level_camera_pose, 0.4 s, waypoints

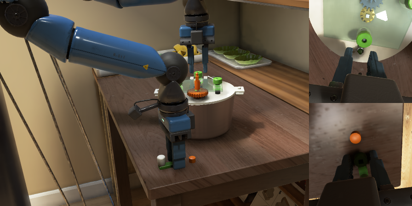R 18 432 737, 0 100 0, 26 0 -96, 32. L 106 282 988, 0 100 0, -99 0 14, 28. Base. Camera 447, -3 36 93, 100 8 0
R505608434500600500526500404032 L526570497500600500401500514028 B500500500

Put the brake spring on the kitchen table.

R505608434500600500527500404036 L526578497500600500401500514028
